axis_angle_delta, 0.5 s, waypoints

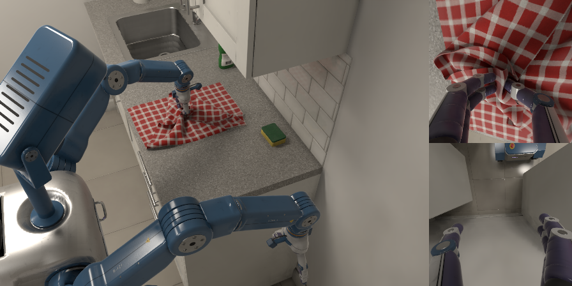R 659 -225 1014, 0 0 -100, 0 100 0, 126, tips 0 -75 146, 12 74 147, -12 74 147. L 603 575 958, 3 24 -97, 0 -97 -24, 11, tips 0 14 143, 12 -16 145, -12 -14 145. Camera 253 -686 2095, 25 65 -72, 93 -38 -2

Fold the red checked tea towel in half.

right position: 0.0 0.0 0.0; rotation: -0.10 -0.99 0.05 0.1
left position: 0.1 0.0 0.0; rotation: 0.49 0.02 0.87 0.1; gripper: 1.5; thumb: 0.0 0.2 0.1; index: 0.0 -0.2 0.1; middle: 0.0 -0.2 0.1
